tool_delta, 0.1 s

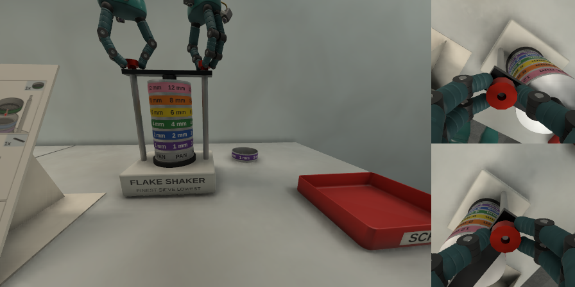R -27 -102 383, 0 100 0, 66 0 -75, 22, tips 0 -20 146, 12 19 147, -12 20 147. L -193 -102 371, 2 100 2, 83 -2 56, 21, tips 0 20 145, 12 -18 147, -12 -19 147. Base. Head -16 14. Camera 200, 0 25 97, 100 0 0

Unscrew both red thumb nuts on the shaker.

R502500499500500532504t500498499i500503499m500503499 L500501500499500532504t500502500i500498500m500497500 B500500500 E501500
